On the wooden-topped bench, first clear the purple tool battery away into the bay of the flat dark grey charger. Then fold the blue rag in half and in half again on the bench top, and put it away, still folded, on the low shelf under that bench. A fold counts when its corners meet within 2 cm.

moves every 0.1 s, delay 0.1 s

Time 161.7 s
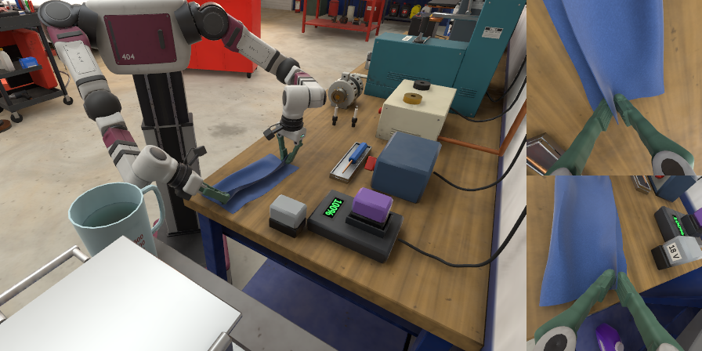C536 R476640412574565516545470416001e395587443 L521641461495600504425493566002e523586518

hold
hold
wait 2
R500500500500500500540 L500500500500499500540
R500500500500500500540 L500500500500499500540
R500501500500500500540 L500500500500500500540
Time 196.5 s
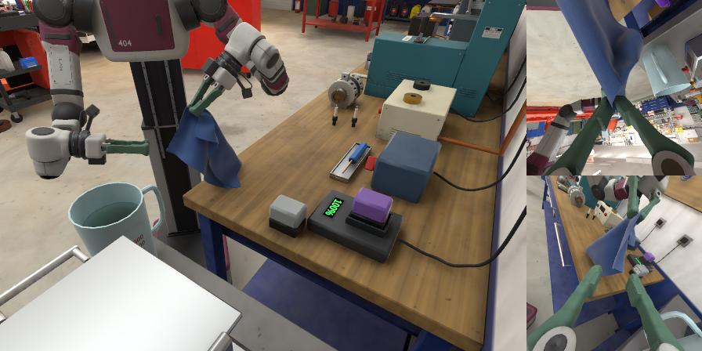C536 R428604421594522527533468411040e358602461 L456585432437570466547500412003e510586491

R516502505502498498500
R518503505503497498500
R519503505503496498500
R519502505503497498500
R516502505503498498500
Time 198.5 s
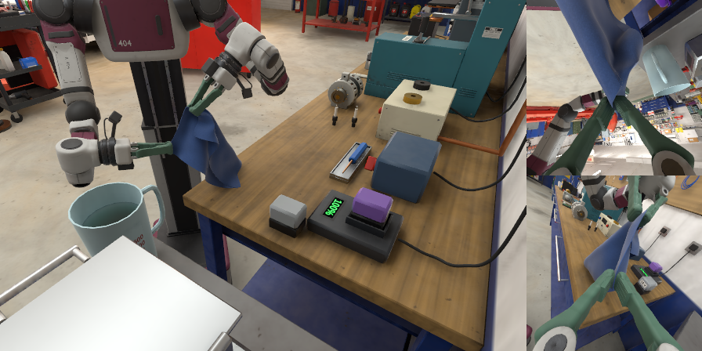C536 R442606424592514537539473412002e370600460 L456585432437570466547500412003e510586491

hold
hold
hold
hold
hold
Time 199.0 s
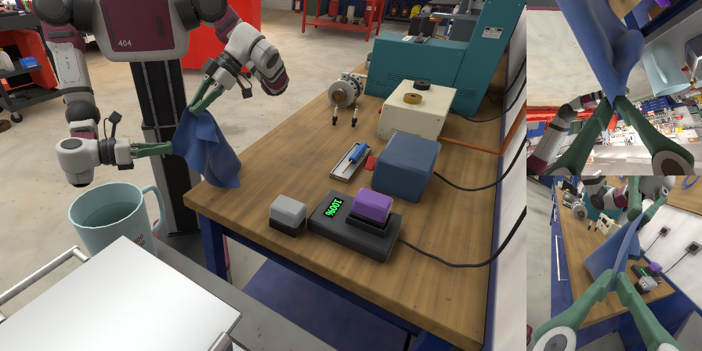C536 R442606424592514537539473412002e370600460 L456585432437570466547500412003e510586491

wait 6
L500500500500500500527
hold
hold
hold
hold
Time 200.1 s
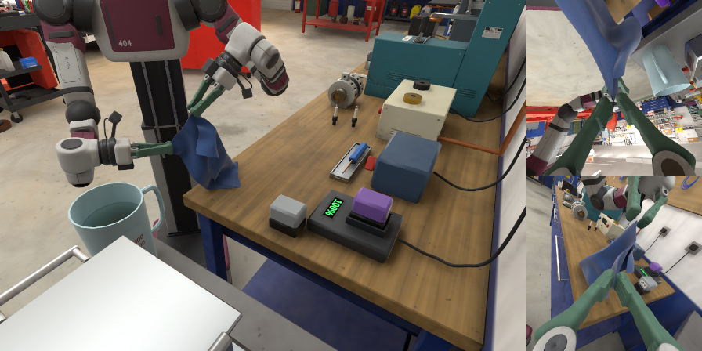C536 R442606424592514537539473412002e370600460 L456585432437570466547500412017e510586491

hold
hold
hold
L500500500500500500510
hold
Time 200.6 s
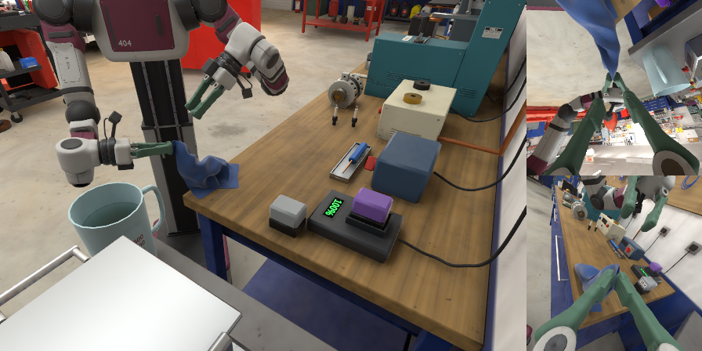C536 R442606424592513537539473412002e370600460 L456585432437570466547500412030e510586491

hold
hold
hold
hold
R500499500 L501498502499501500500
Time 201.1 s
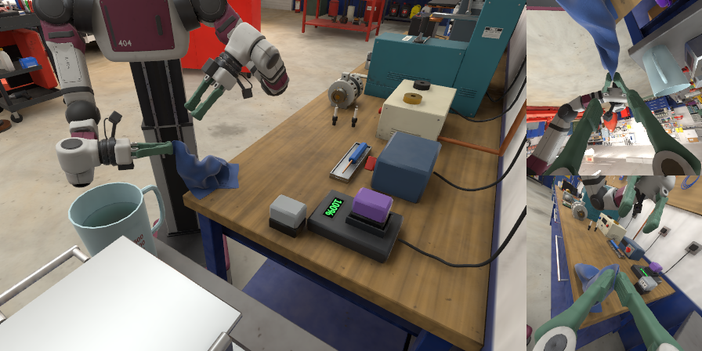C536 R442606424592514537539473412002e370600460 L456585432437570466547500412040e510586491

R500494499501500502500 L508490507496503500500
R500488498502500504500 L515483512494505501500
R501485498503500505500 L519482515492506501500
R502484497503500505500 L520484515490507501500
R501484497503500506500 L520490513487510498500
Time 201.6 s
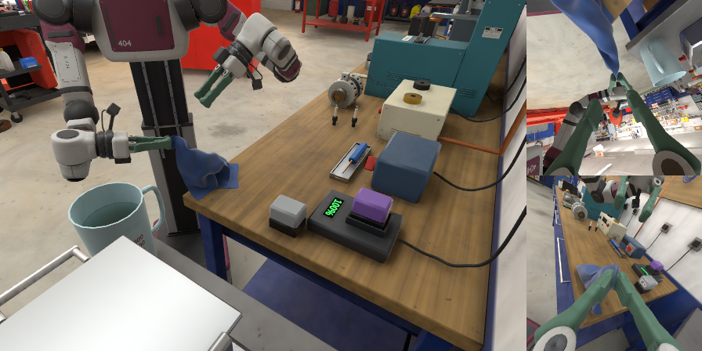C536 R442601423591518537540479411002e370599458 L463578437433566464540491409040e520578499

R500483496504500506500 L519497510483513494500
R500481495504500506500 L519502509479517490500
R500479495504501507500 L520505509475520488500
R501478495504501507500 L521507509473522487500
R502477496504500507500 L522508509471523485500
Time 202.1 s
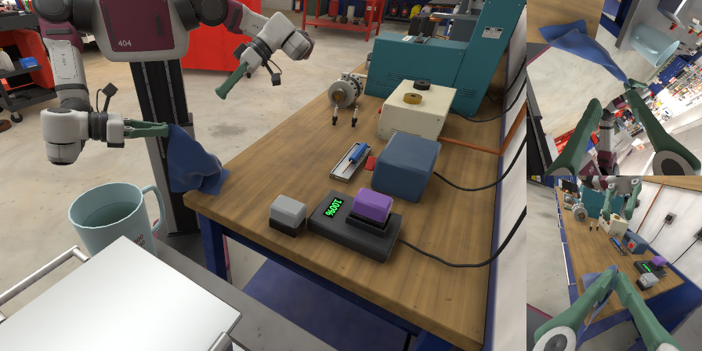C536 R442590421589527538542491410002e370596452 L474578443432562461506452412040e529564517

R504476495503500507500 L522510509470524484500
R506476494500500506500 L521511509470524484500
R509476494499500505500 L520512508470524484500
R512476495499501505500 L520512508470524483500
R514476496499501505500 L519512508471524482500
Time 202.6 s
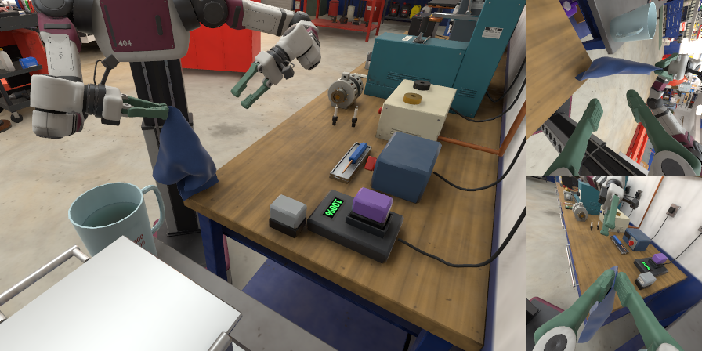C536 R446577418585537539542498409002e373587442 L486584448431559458455420460040e531553530

R515477497499500505500 L518512508471522481500
R514478497499500505500 L516513507473521482500
R513479498498501504500 L515513507475520482500
R512481498498501503500 L515513506476519483500
R512482499499500502500 L513513506477518484500
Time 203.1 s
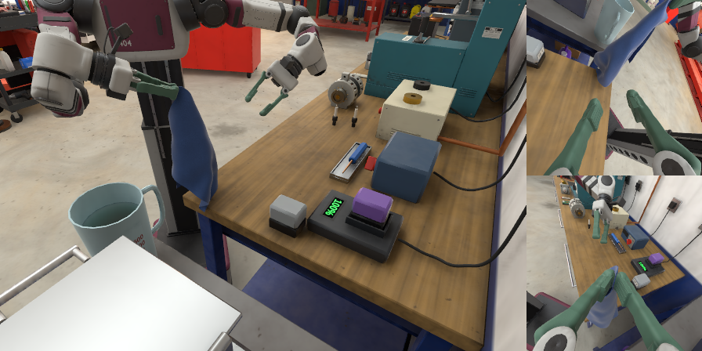C536 R454564416581546537542499409002e381574434 L497591452434559454426441531040e530550537

R511483499499500502500 L511513505479516486500
R511485499499501502500 L511512505480515487500
R510487500499501502500 L510512505481515487500
R509488500 L509511504483514488500
R509488500500500501500 L505506502490508493500
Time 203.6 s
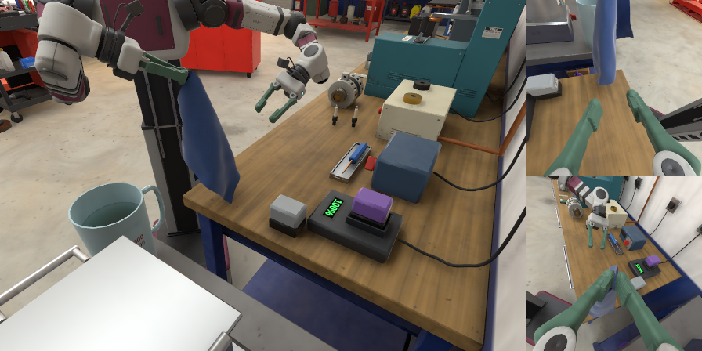C536 R460556416579550536541499409002e386567431 L502598455434558451429475566040e528554539

R508489500500500502500 L501502500
R504494500 L500500500500500499500
hold
hold
hold
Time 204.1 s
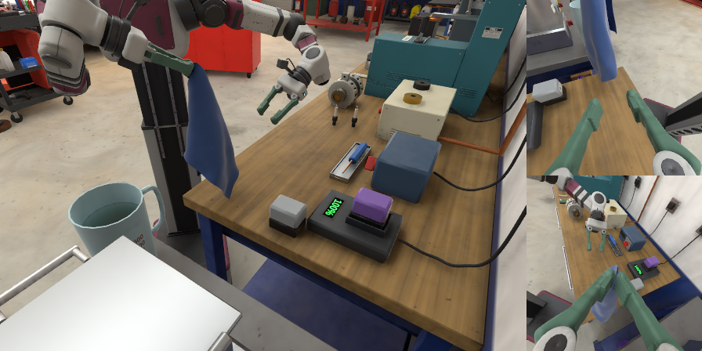C536 R462553416578551536541500409002e388562430 L503599455435558451431482570040e527556540

hold
hold
hold
hold
hold
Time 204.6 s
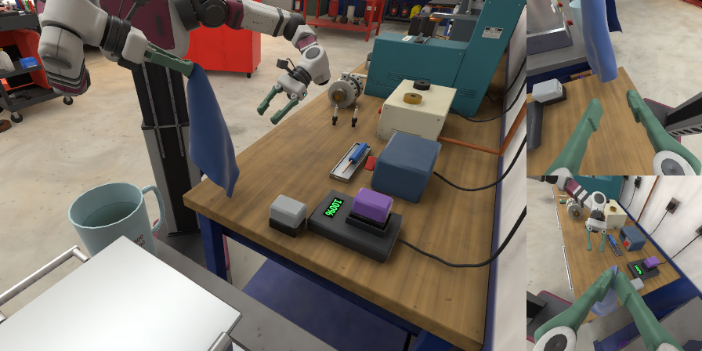C536 R463553416578551535541500409002e388562430 L503599455435558451431482570040e527555540

hold
hold
hold
hold
hold
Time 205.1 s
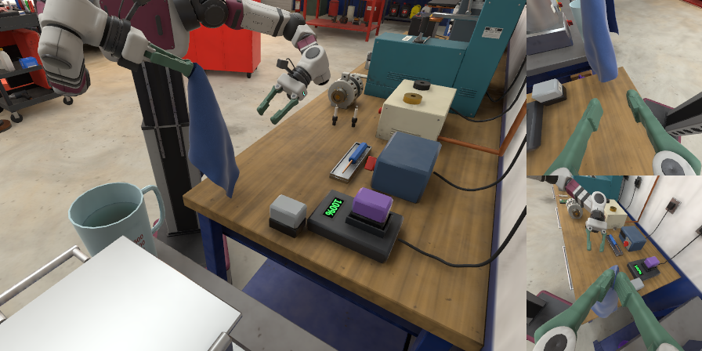C536 R462553416578551536541500409002e388562430 L503599455435558451431482570040e527555540

hold
hold
hold
hold
hold
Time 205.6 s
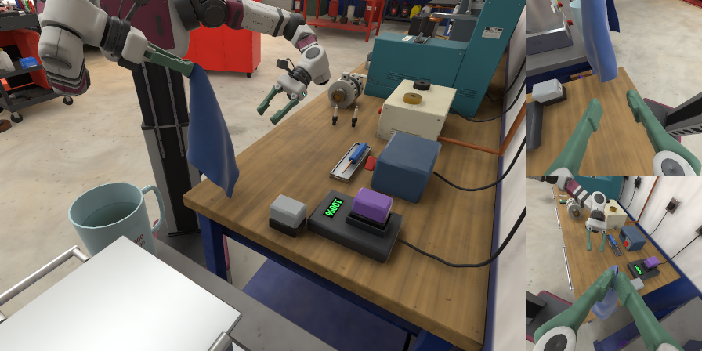C536 R462553416578551536541500409002e388562430 L503599455435558451431482570040e527555540

hold
hold
hold
hold
hold
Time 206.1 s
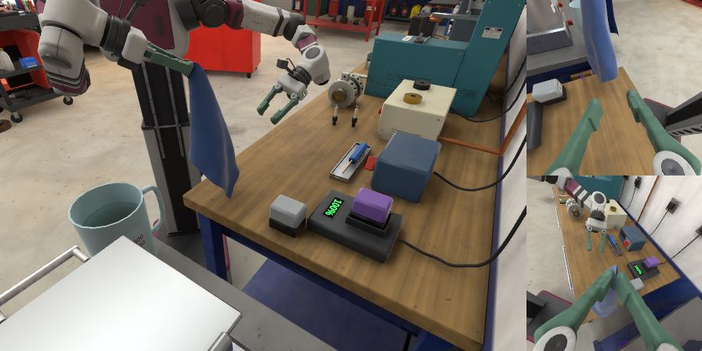C536 R462553416578551535541500409002e388562430 L503599455435558451431482570040e527555540

hold
hold
hold
hold
hold
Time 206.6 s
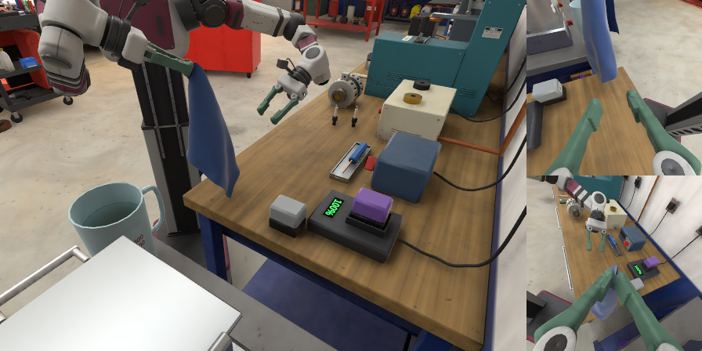C536 R462553416578551536541500409002e388562430 L503599455435558451431482570040e527555540

hold
hold
hold
hold
hold
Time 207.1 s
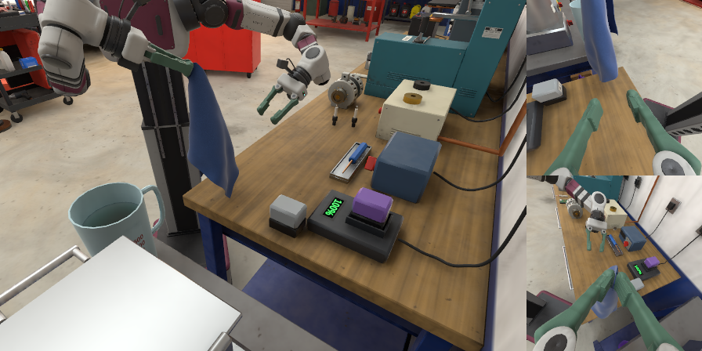C536 R462553416578551536541500409002e388562430 L503599455435558451431482570040e527555540

hold
hold
hold
hold
hold
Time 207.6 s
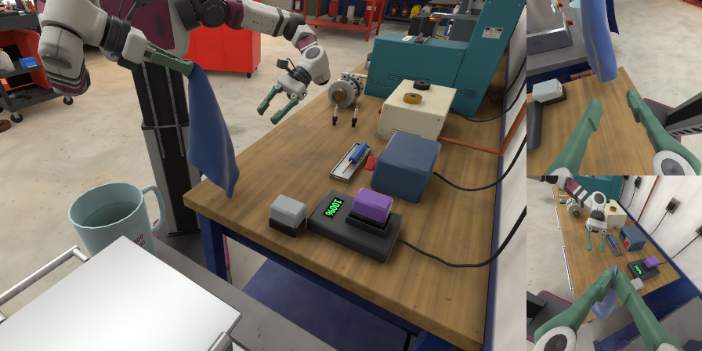C536 R462553416578551536541500409002e388562430 L503599455435558451431482570040e527555540

hold
hold
hold
hold
hold
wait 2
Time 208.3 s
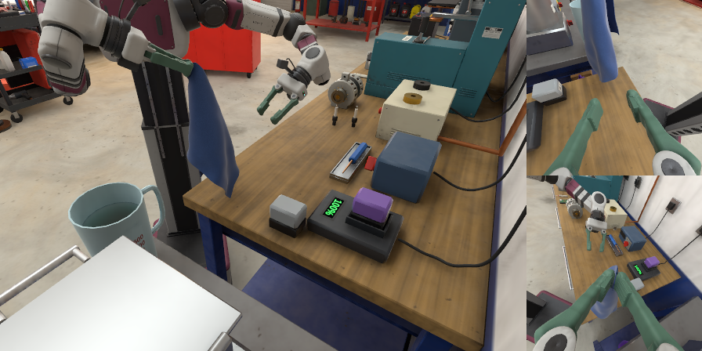C536 R462553416578551536541500409002e388562430 L503599455435558451431482570040e527555540

R500499500501501501500
R500499500504503502500
R500499500505504502500
R499499500505504502500
R499499500506504503500
R500499500507504503500
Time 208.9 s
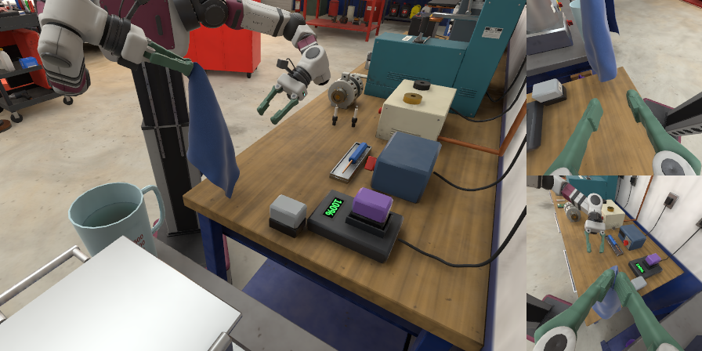C536 R462552415579551535536507407002e388562430 L503599455435558451431482570040e527555540

R500499500509505504500
R500499501510506504500
R500499501511507505500
R500499500512508505500
R500498500513509506500
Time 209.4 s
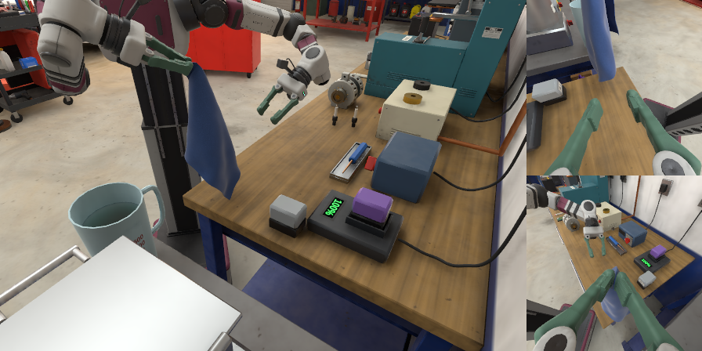C536 R463552416578551535523529407002e388562430 L503599455435558451431482570040e527555540

R499498500514509507500
R499498500515510507500
R500498500516510507500
R500498500517511507500
R500498500517511507500
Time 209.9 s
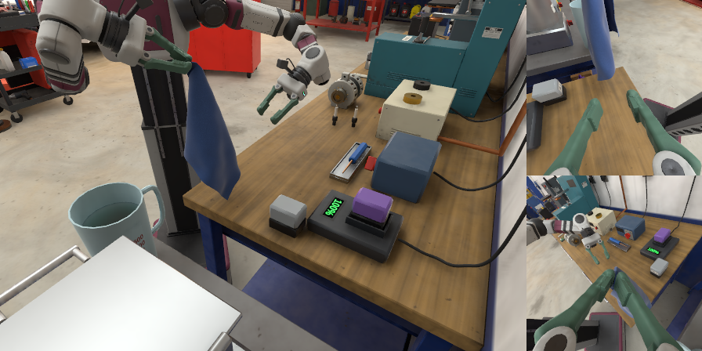C536 R462551416578551535503554416002e388561429 L503599455435558451431482570040e527555540

R500499500517511508500
R500498500517511508500
R500498500517511508500
R499499500516511507500
R499499500515510507500
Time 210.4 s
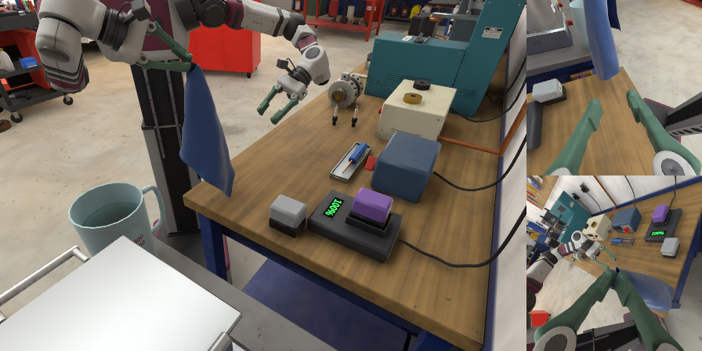C536 R463550415578551535475578443002e388560429 L503599455435558451431482570040e527555540

R500499500515510507500
R500499501514509506500
R500500501512508505500
R500500500511507505500
R500499500510506504500
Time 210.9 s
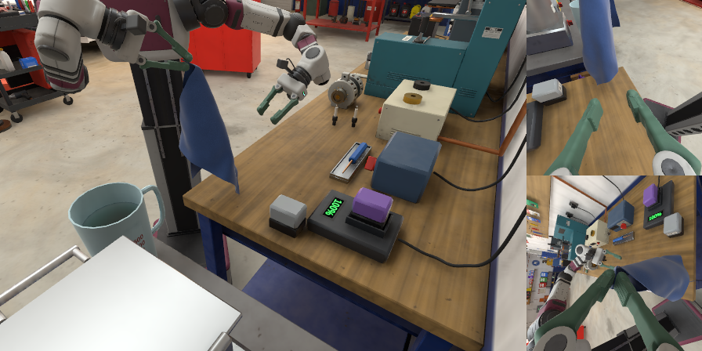C536 R462550416578551535458585468002e388560429 L503599455435558451431482570040e527555540

R500499500508506504500
R499500500507505504500
R499500501507504503500
R500500500506504502500
R500500500505503502500
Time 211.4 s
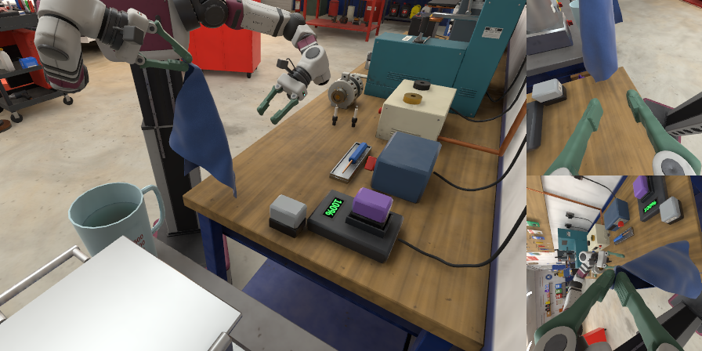C536 R462550416578551535449585489002e388560429 L503599455435558451431482570040e527555540

R500500500504503502500
R500499500503502501500
hold
R499500500500500500500
hold
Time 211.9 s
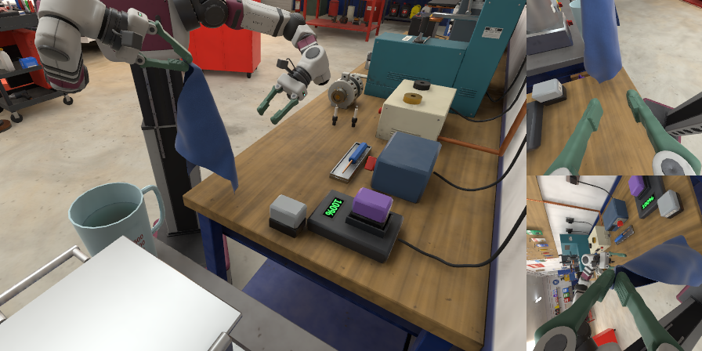C536 R463550416578551535447585495002e388560429 L503599455435558451431482570040e527555540

R500500500
hold
hold
hold
hold
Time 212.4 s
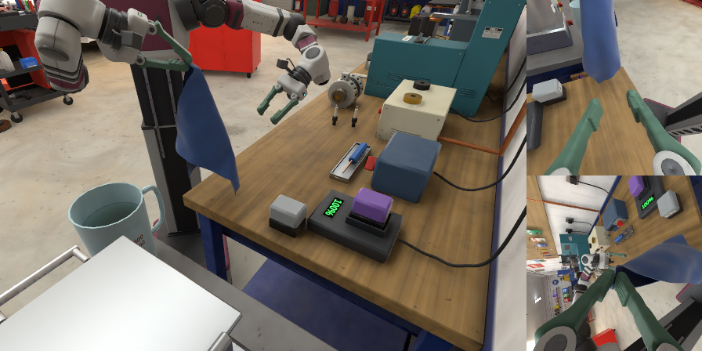C536 R463550415578551535447585495002e388560429 L503599455435558451431482570040e527555540

hold
hold
hold
hold
hold
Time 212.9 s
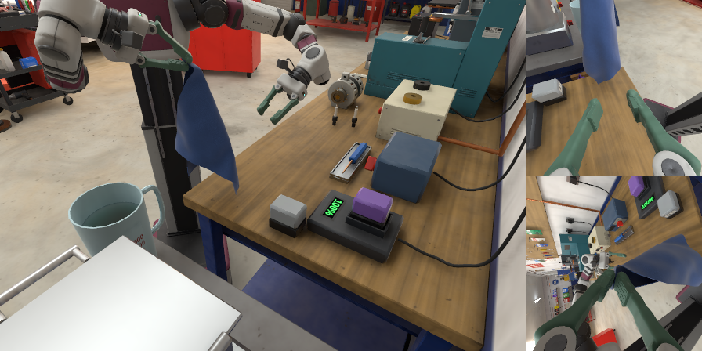C536 R463550415578551535447585495002e388560429 L503599455435558451431482570040e527555540

hold
hold
hold
hold
hold
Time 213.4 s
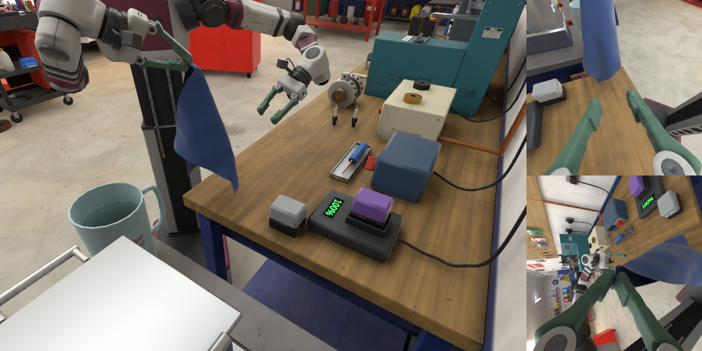C536 R463550415578551535447585495002e388560429 L503599455435558451431482570040e527555540

hold
hold
hold
hold
hold
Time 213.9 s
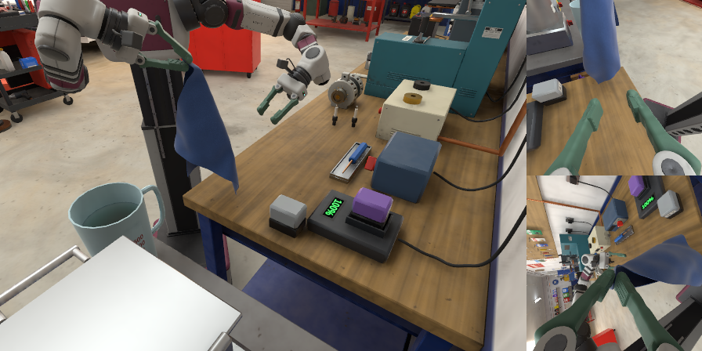C536 R463550415578551535447585495002e388560429 L503599455435558451431482570040e527555540

hold
hold
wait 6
R498499500498499500500 L495499497497502501500
R497499500495498499500 L490498495494504502500
R496499499493498498500 L488497494493505503500
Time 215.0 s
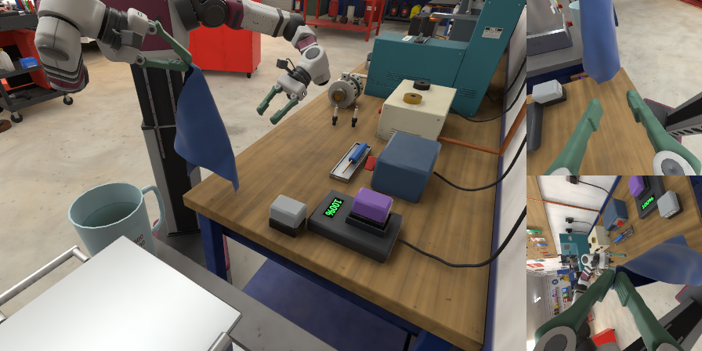C536 R462550416578552535447585493002e388560429 L502599454434556451432483571040e527557539

R495499499492498498500 L486496493492506503500
R494499499491497498500 L484496492491507503500
R494499499490496498500 L482496492490508504500
R493499499488496497500 L480498491489509504500
R492499499486495496500 L479499491490509505500
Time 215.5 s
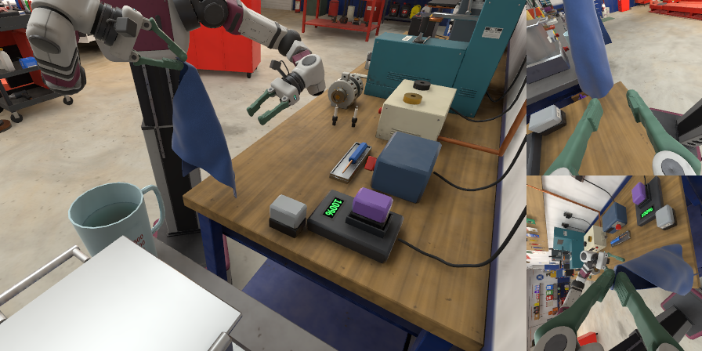C536 R460549415579554530451584477002e387561428 L494597450424544451442491581040e523569536

R491498498484494496500 L479499492493508506500
R491498498482494496500 L480500493495507506500
R490498498480494495500 L483500494495507506500
R489498499479493495500 L485500495496506505500
R489498499478493496500 L486500496497505504500
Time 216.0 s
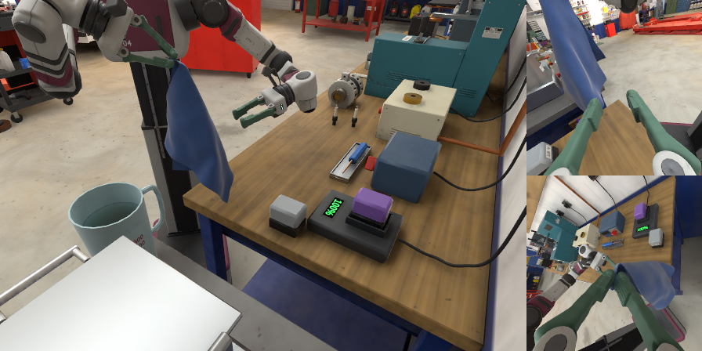C536 R455548414580556520462575445002e383564428 L483597446414528458456498590040e516584527

R489498498478493498500 L488500497498504504500
R489498498478494500500 L493500498
R490498500478495501500
R491498500479496501500
R492499500481496501500
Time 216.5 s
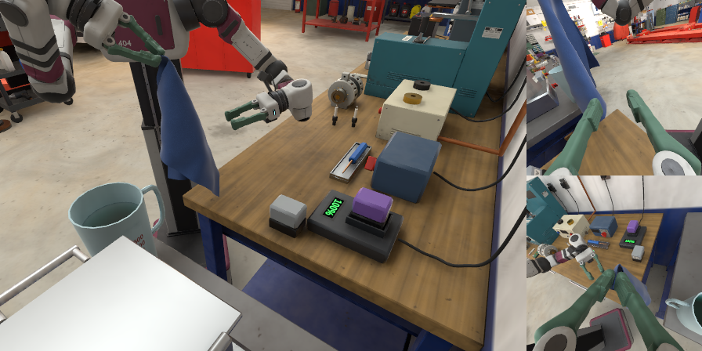C536 R448547413580559504473541413002e378566428 L478597444410522463461499592040e512589522

R492499500483496501500
R492499499484496501500
R494499499486497501500
R495499500488498500500
R496499500490498500500
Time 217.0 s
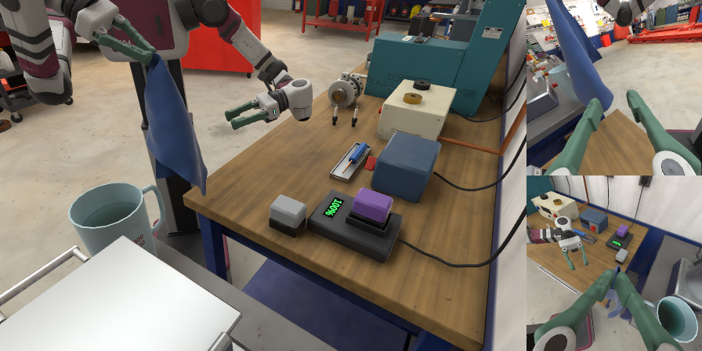C536 R444547413580560491478514403002e377567428 L478597444410522462461499592040e512589522

R497500500492498501500
R497500500493498501500
R497500500494498500500
R498500500496499500500
R500500500499500500500
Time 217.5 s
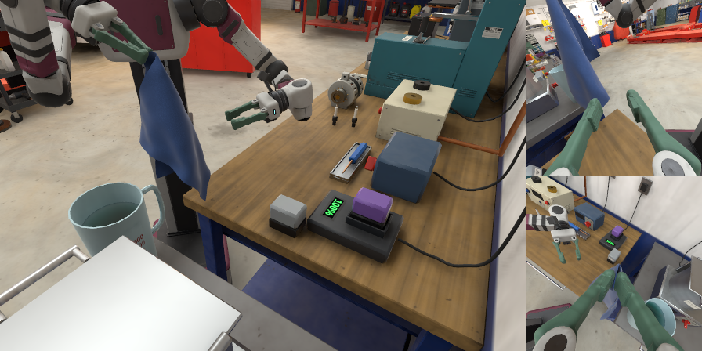C536 R442547413580558484482498402002e375569428 L478597444410522462461499592040e512589522

hold
hold
hold
hold
hold
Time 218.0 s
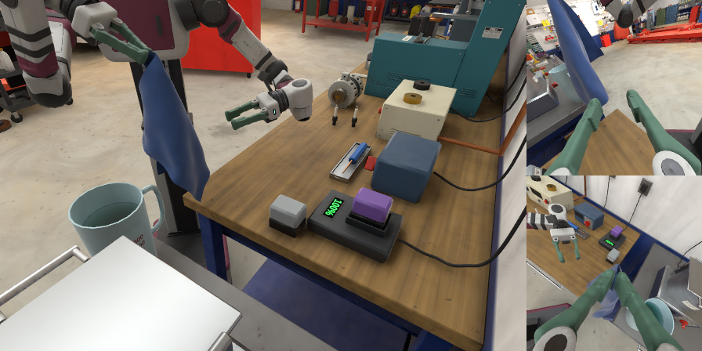C536 R442547413580558484482498402002e375569428 L478597444410522462461499592040e512589522

hold
hold
hold
hold
hold
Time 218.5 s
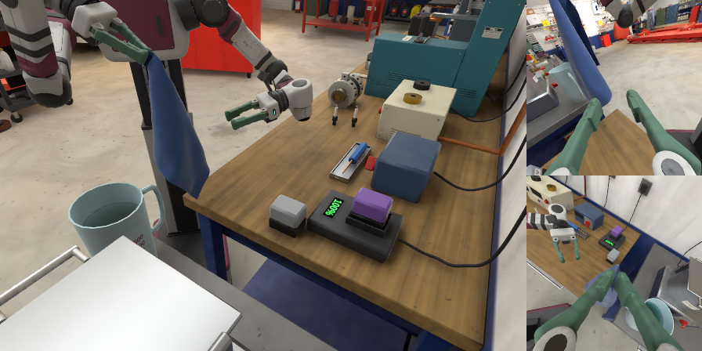C536 R442547413580558484482498402002e375569428 L478597444410522462461499592040e512589522

hold
hold
hold
hold
hold
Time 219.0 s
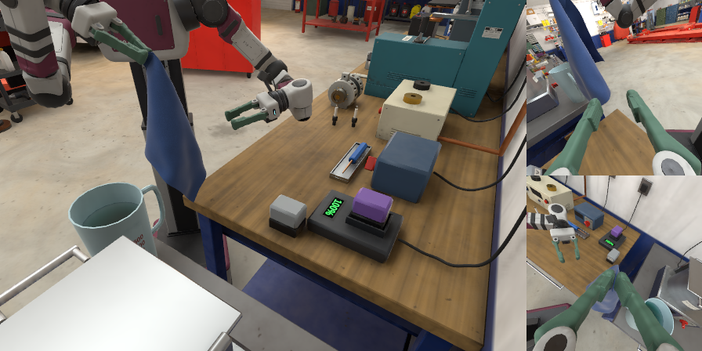C536 R442547413580558484482498402002e375569428 L478597444410522462461499592040e512589522

hold
hold
hold
hold
hold
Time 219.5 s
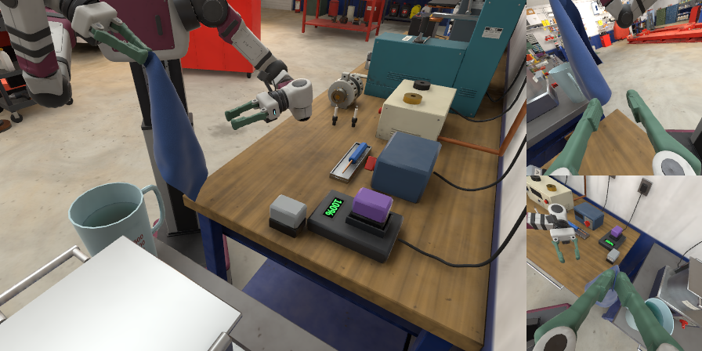C536 R442547413580558484482498402002e375569428 L478597444410522462461499592040e512589522

hold
hold
hold
hold
hold
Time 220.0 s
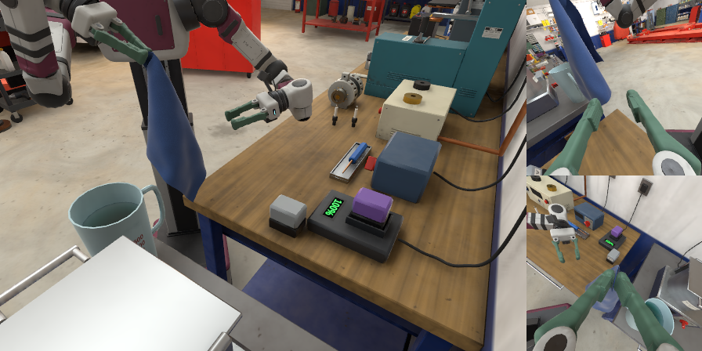C536 R442547413580558484482498402002e375569428 L478597444410522462461499592040e512589522

hold
hold
hold
hold
hold
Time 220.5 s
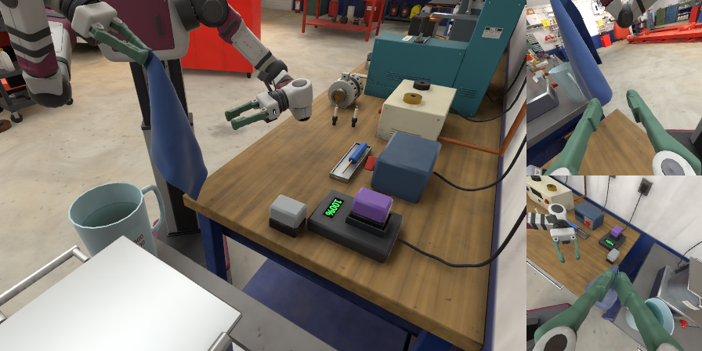C536 R442547413580558484482498402002e375569428 L478597444410522462461499592040e512589522

hold
hold
hold
hold
hold
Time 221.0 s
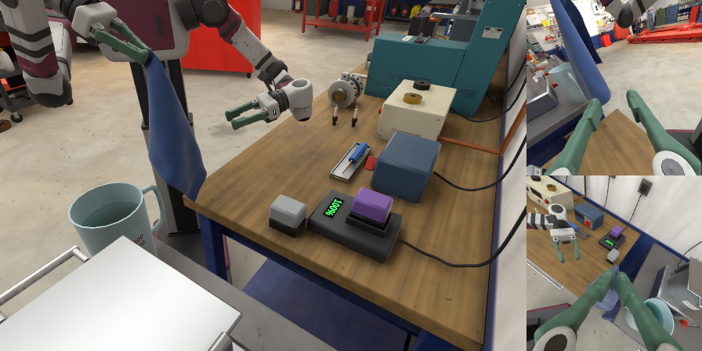C536 R442547413580558484482498402002e375569428 L478597444410522462461499592040e512589522

hold
hold
hold
hold
hold
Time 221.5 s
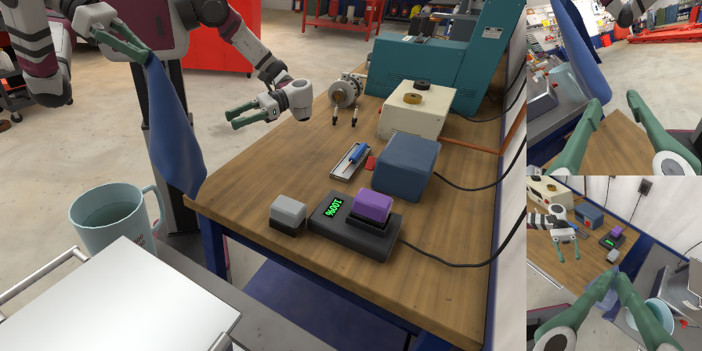C536 R442547413580558484482498402002e375569428 L478597444410522462461499592040e512589522

hold
hold
hold
hold
hold
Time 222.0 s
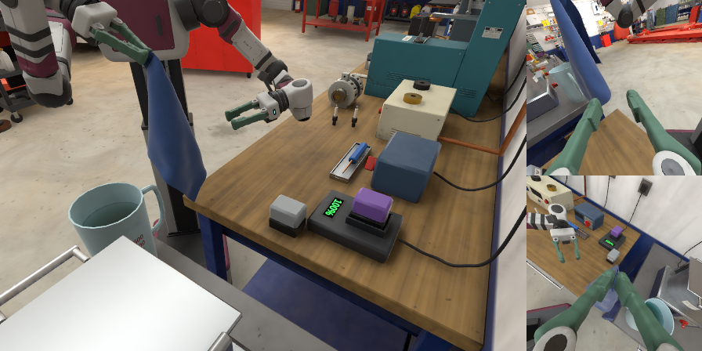C536 R442547413580558484482498402002e375569428 L478597444410522462461499592040e512589522

hold
hold
hold
hold
hold
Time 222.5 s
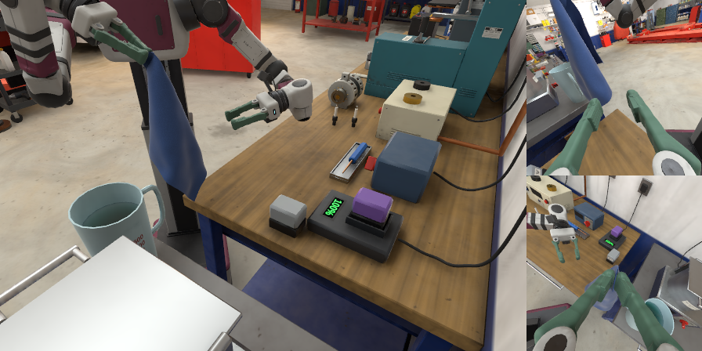C536 R442547413580558484482498402002e375569428 L478597444410522462461499592040e512589522

hold
hold
hold
R501500502 L497500501499499501500
R502500503 L493500501498498502500
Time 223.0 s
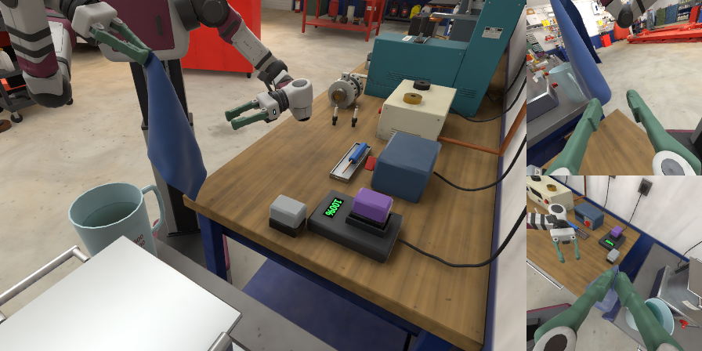C536 R443547413580558484482498402002e376569429 L478597444410521462461499592040e512589523

R504501505 L489501502498497502500
R505502506 L488502502499497502500
R506504507 L487501502499497503500
R507506506 L486501502498496503500
R506507506 L486502502498496503500
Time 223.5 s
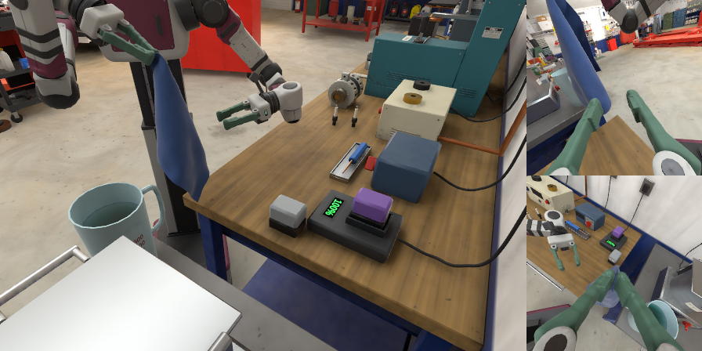C536 R446549416580558484482498402002e380572431 L471597445412516455455500589040e506593528

R505507505 L487502502498497503500
R504508504 L489500501498497503500
R503509503 L492500501499497502500
R502508502 L496500501
R502508501
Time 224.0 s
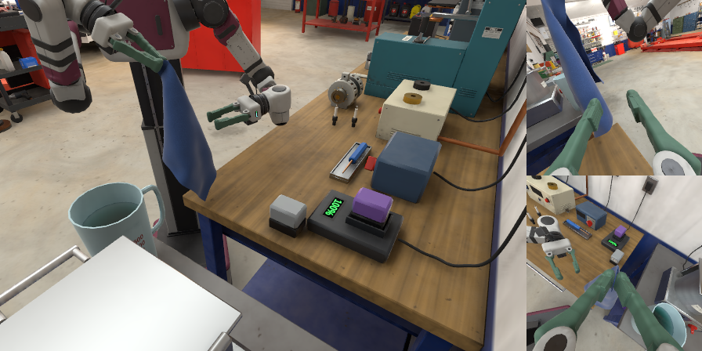C536 R447553418580558484482498402002e383575435 L466598446414511451450500587040e501596531

R502506500
R501504500
R500502500
L499500500
hold
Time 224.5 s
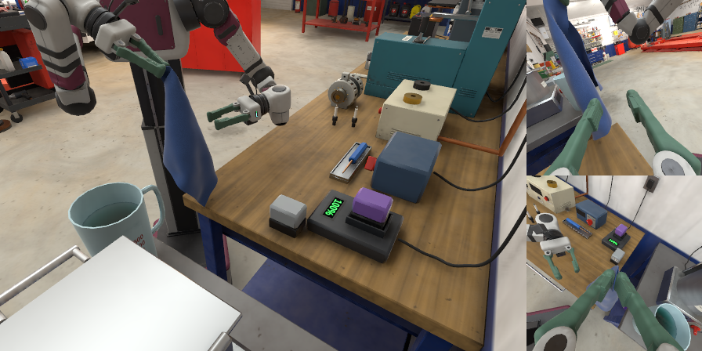C536 R448555418580558484482498402002e383578437 L466598446414511451450500587040e501596531

hold
hold
hold
hold
hold
